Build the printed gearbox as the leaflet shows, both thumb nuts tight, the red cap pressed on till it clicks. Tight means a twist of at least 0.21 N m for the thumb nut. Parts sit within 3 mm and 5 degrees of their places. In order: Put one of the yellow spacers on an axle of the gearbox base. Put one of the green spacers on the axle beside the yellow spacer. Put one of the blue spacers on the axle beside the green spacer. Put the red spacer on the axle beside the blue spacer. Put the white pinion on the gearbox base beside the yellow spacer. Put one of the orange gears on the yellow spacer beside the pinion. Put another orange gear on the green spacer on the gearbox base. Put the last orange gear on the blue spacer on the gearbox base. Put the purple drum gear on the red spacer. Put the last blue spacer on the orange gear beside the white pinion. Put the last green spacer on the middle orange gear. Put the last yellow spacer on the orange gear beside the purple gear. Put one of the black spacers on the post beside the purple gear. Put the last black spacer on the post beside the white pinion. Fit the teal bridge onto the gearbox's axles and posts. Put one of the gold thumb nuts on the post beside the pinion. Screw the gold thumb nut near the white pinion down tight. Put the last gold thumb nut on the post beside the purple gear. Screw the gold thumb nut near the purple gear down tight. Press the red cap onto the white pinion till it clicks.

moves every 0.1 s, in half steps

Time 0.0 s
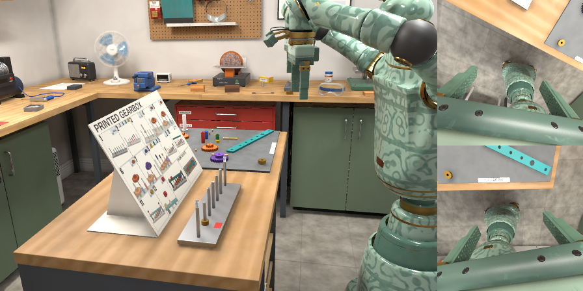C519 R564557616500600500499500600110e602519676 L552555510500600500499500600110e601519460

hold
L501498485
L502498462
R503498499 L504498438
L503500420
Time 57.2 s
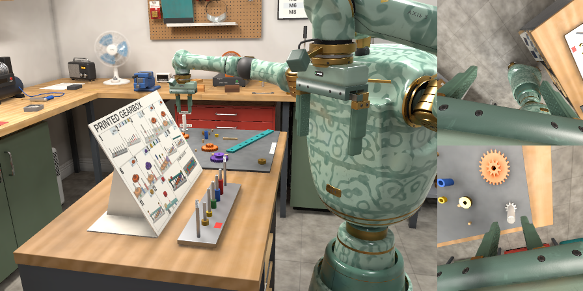C519 R457602664499600500402499520037e525553639 L544555403500600500451500587110e612523396

hold
hold
R501498498
hold
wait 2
R497514501498500499500
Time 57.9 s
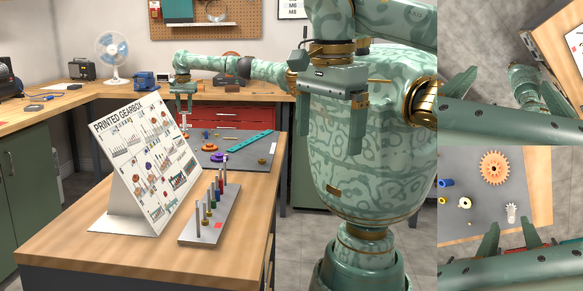C519 R457602664499600500402499520037e525553639 L544555403500600500451500587110e612523396

R495528502
R496532503
R499528502
R499518502
R500508500
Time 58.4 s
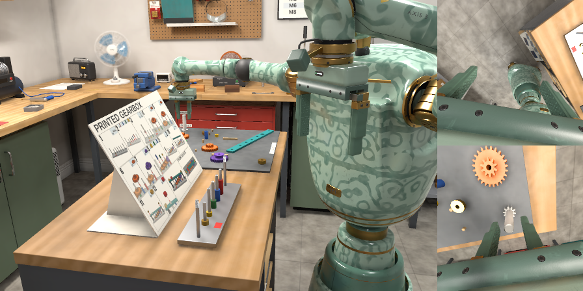C519 R456609665500600500402500520037e524554638 L544555403500600500451500587110e612523396

hold
hold
hold
R500498500500500500463
hold
hold
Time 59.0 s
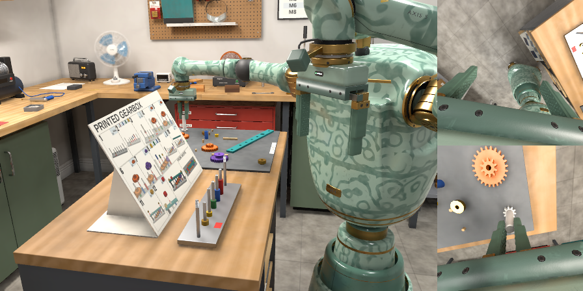C519 R456609664500600500402500520014e524554638 L544555403500600500451500587110e612523396

hold
R500496500
R500488500
R500478500
R500466500
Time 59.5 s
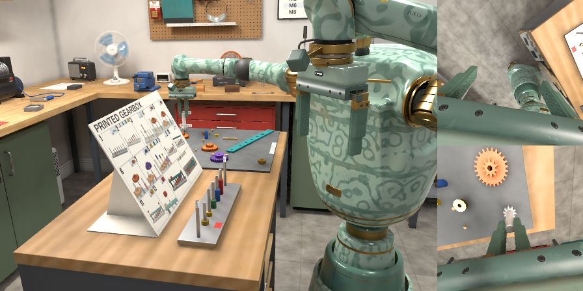C519 R456606664500600500402500520014e523554637 L544555403500600500451500587110e612523396

R502468501
R502484501
hold
hold
R501472498
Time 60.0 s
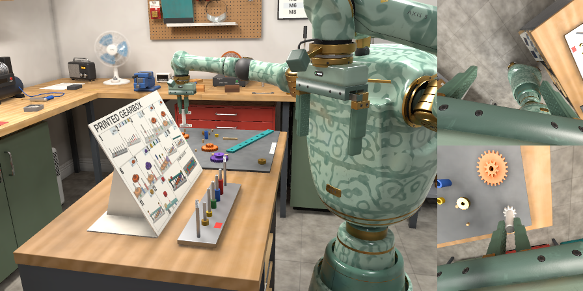C519 R456602665500600500402500520014e523554637 L544555403500600500451500587110e612523396

R502444492500498500500
R501424473
R501418453501496498500
R498430428501494498500
R495452409498492499500
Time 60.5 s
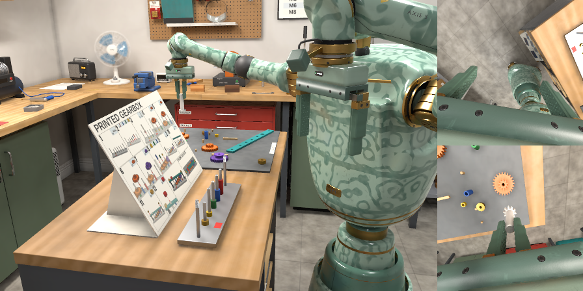C519 R456583652500600501401500517014e523552637 L544555403500600500451500587110e612523396

R494474394498492499500
R493492387498492499500
R493500387498492499500
R494500385498492499500
R494500385498490499500
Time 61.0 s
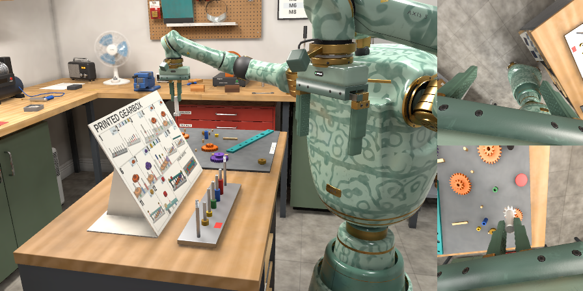C519 R454581622499600501400499509014e521553636 L544555403500600500451500587110e612523396

R494502385498490499500
R493502387498492499500e461504472
R495500388498492499500e463500468
R508498390498490499500
R524498394498490499500
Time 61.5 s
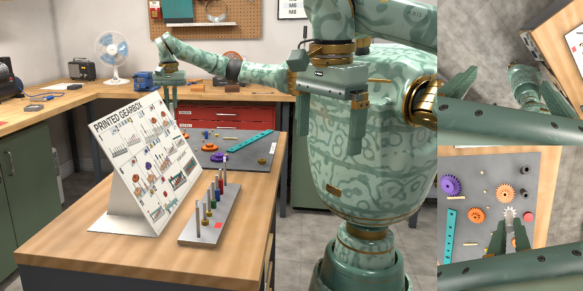C519 R454582592500600501400500501014e512554628 L544555403500600500451500587110e612523396

R552496410498490499500
R576494428498490499500
R592496441498490499500
R593500442499490497500
R579502427499490497500
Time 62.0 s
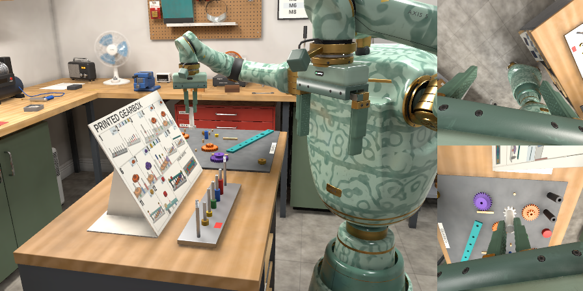C519 R475581573499600500400499491014e513553629 L544555403500600500451500587110e612523396

R559502409499490497500
R538502398499490497500
R520502392498490499500e444486431
R513502393498490499500e449476427
R511498392498492499500e450482416
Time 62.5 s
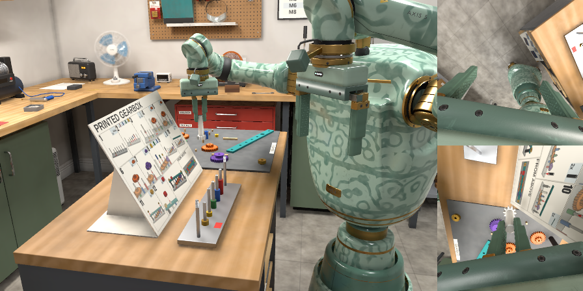C519 R483582545501600501402501482014e500550614 L544555403500600500451500587110e612523396

R510498389497492501500
R509502388497492501500
R506500389497492501500
R506498389500492500500
R508498390499492502500
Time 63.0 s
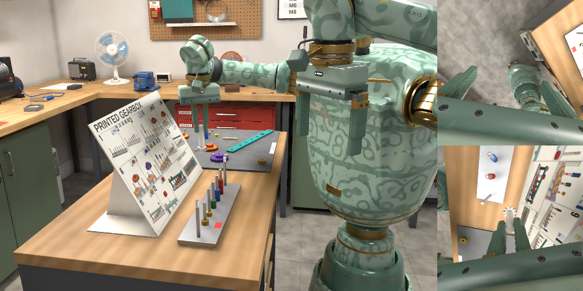C519 R485582515501600501403501475014e490547586 L544555403500600500451500587110e612523396

R509498388497492501500
R508498390497492501500e496506391
R509500388497490501500
R509500388497490501500
R510500389497492501500
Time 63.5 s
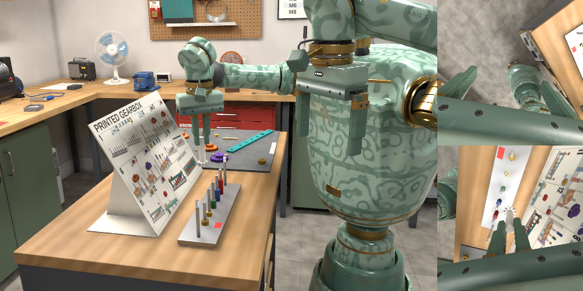C519 R487581484501600501406501467014e490547557 L544555403500600500451500587110e612523396

R509504391497492501500
R509510396497492501500
R508528402497492501500
R506544414497494501500
R504546447
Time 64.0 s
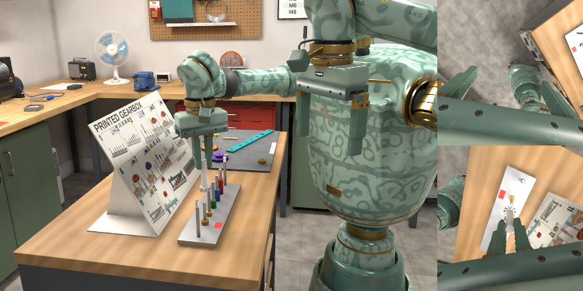C519 R489588459501600501408501461014e501550529 L544555403500600500451500587110e612523396

R502538480e511534481
R499520497
R499508502
hold
hold
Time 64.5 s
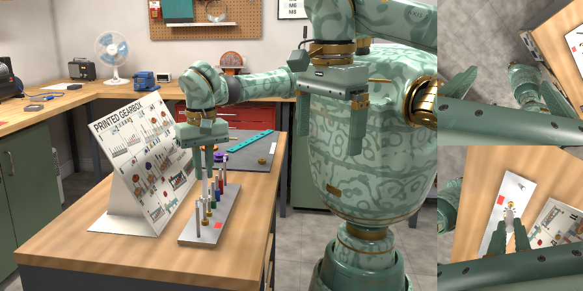C519 R489592458501600500408500461014e502554527 L544555403500600500451500587110e612523396

hold
hold
R501498503
hold
R501498503
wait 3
R498504499502498501500
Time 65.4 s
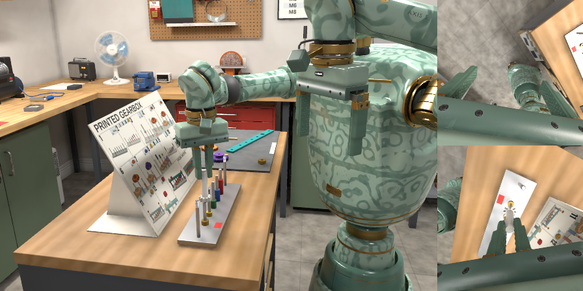C519 R489592458501600500408500461014e502554527 L544555403500600500451500587110e612523396

R496508498
R497510501501500503500
R501512503
R501524503
R499536502
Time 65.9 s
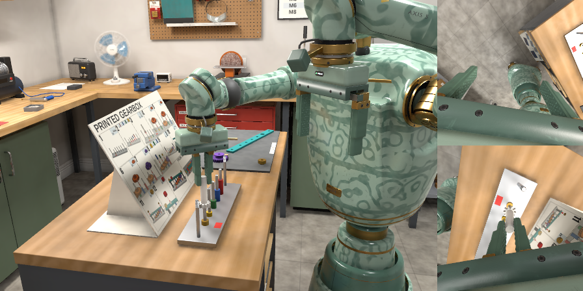C519 R489597458500600500408500461014e502557527 L544555403500600500451500587110e612523396

R499540502
R499540502
R499530502
R499518502
R499508502
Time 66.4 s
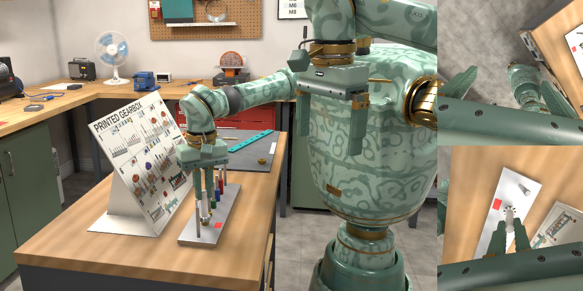C519 R489605458500600500408500461014e502563528 L544555403500600500451500587110e612523396

hold
hold
R497502501500500500514
R497502501500500500511
R500500500
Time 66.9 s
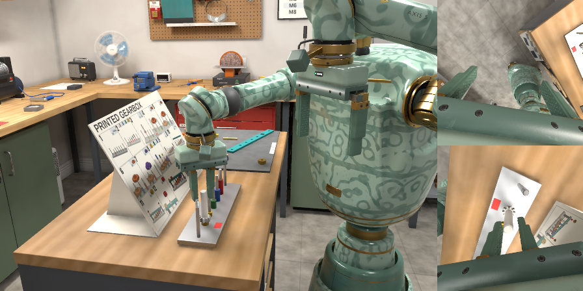C519 R488606458500600500408500461025e502563528 L544555403500600500452500587110e612523396

hold
R504482502
R501460503
R501450523500500500525
R501456560
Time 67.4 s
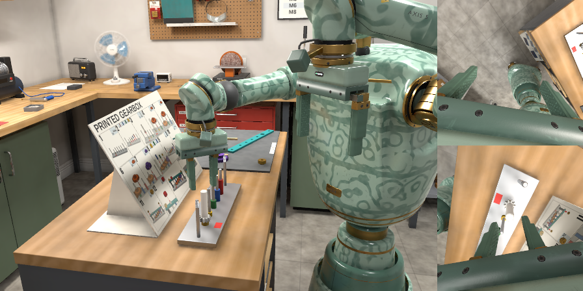C519 R488598461499600500408499460050e501559530 L544555403500600500451500587110e612523396

R499472590
R496486603
R496496607
R500498609
R502500613e480506608
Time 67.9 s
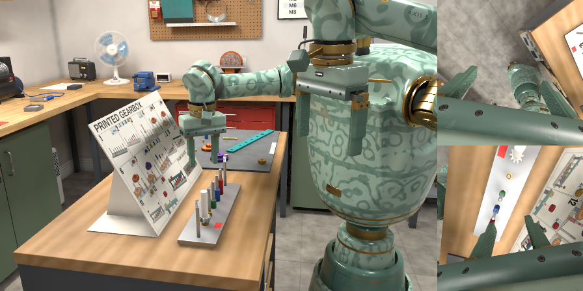C519 R488595489499600499408499460050e490557557 L544555403500600500451500587110e612523396

R502500613501502498500
R500500612
R500498612
R501500610
R501500610
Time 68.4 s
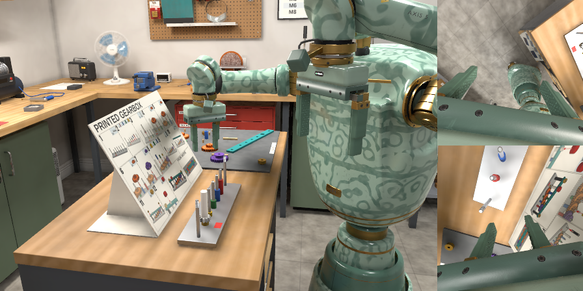C519 R487595519499600499408498461050e490558587 L544555403500600500451500587110e612523396

R500500612e530504603
R499502614e539506603
R500502612e547502601
R500502612
R500500612501502498500
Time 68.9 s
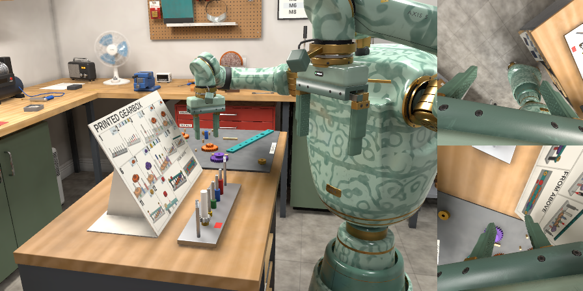C519 R487595549499600499408499461050e501559615 L544555403500600500451500587110e612523396

R499500614
R499502614
R499502611
R498500608
R498500608
